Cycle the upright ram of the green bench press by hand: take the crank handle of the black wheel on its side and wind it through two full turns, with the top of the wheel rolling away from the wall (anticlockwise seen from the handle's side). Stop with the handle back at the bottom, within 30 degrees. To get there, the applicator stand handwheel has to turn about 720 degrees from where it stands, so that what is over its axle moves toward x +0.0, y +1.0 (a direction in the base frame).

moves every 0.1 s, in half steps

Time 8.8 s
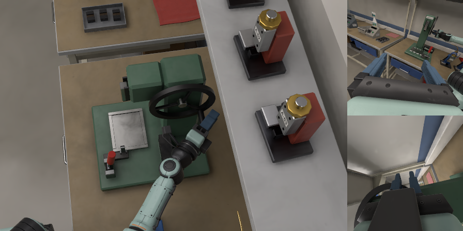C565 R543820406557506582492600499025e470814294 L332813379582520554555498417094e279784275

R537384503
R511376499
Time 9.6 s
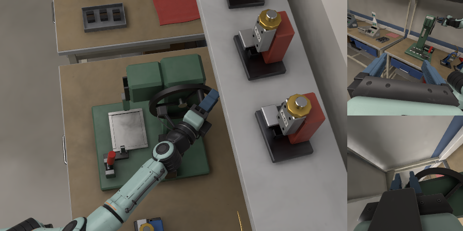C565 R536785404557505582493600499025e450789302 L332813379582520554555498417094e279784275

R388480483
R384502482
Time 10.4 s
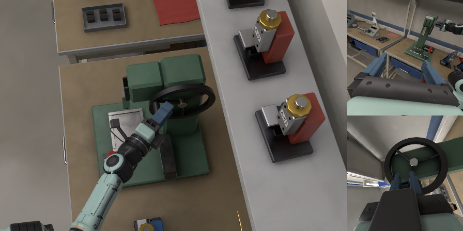C565 R505798399557505582492600499025e440788283 L332813379582520554555498417094e279784275

R502620504
R528618508
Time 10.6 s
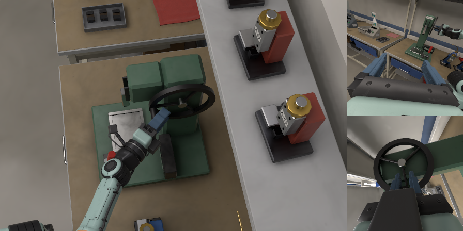C565 R503805399557505582492600499024e446793281 L332813379582520554555498417094e279784275

R552608510
R571596513
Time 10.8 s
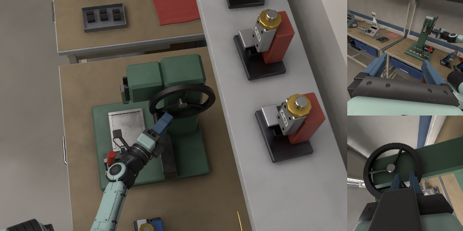C565 R507817400557505582492600499025e453799281 L332813379582520554555498417094e279784275

R585574515
R590554514
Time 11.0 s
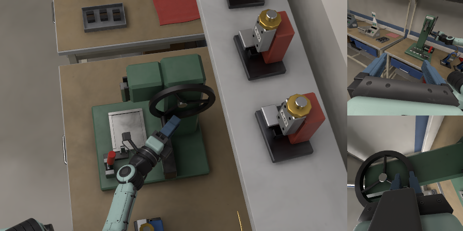C565 R514823401557505582492600499025e459805282 L332813379582520554555498417094e279784275

R583530513
R569512512
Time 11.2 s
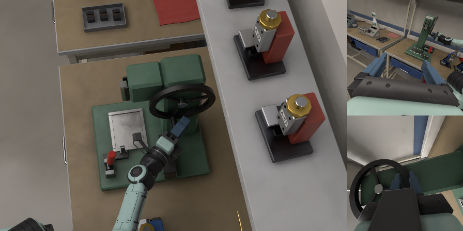C565 R519826402557505582492600499025e463809285 L332813379582520554555498417094e279784275

R544502506
R521500503500502500508
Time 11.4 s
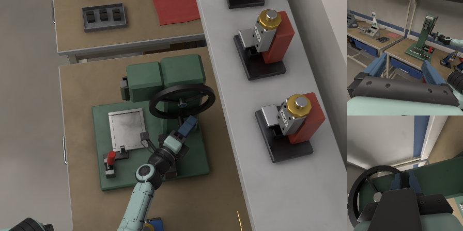C565 R526827403557505582492600499024e465811286 L332813379582520554555498417094e279784275

hold
hold
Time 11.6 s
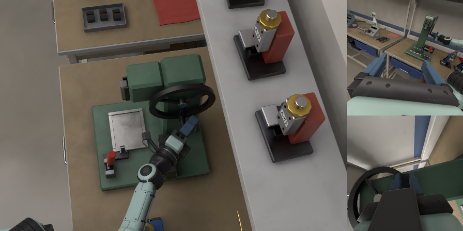C565 R526827403557505582492600499024e466811286 L332813379582520554555498417094e279784275

hold
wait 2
R500498497499500502540
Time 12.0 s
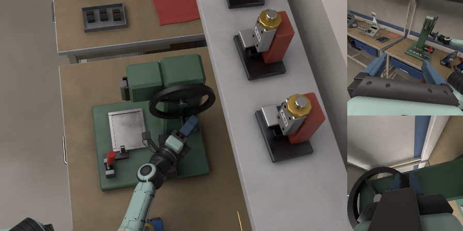C565 R526827403557505582492600499024e466811286 L332813379582520554555498417094e279784275

R494498495499500502540
R478496486500500500540
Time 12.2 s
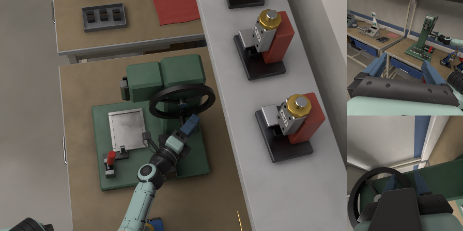C565 R527827403557505582492600499049e465811286 L332813379582520554555498417094e279784275

R455496475500500500531
R434494454
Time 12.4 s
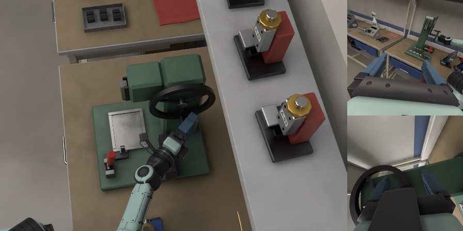C565 R523827401557506582492600499094e464810284 L332813379582520554555498417094e279784275

R418492436
R413492423
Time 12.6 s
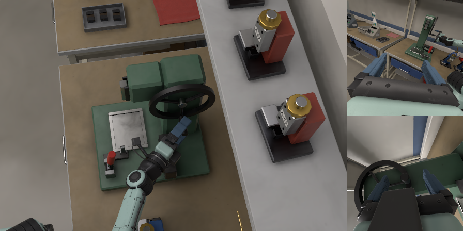C565 R517826396557506582492600499094e459808279 L332813379582520554555498417094e279784275

R418492420
R435494429
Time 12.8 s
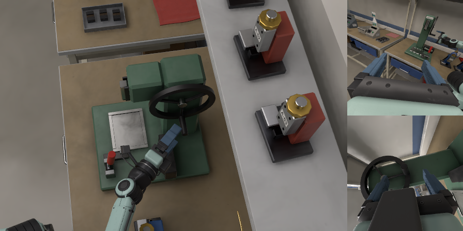C565 R510825389558506582492600499094e453807272 L332813379582520554555498417094e279784275

R453496441
R473498464
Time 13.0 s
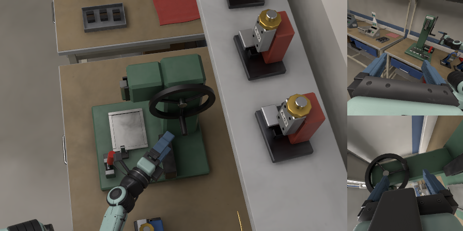C565 R505825384558506582492600499094e448806266 L332813379582520554555498417094e279784275

hold
hold
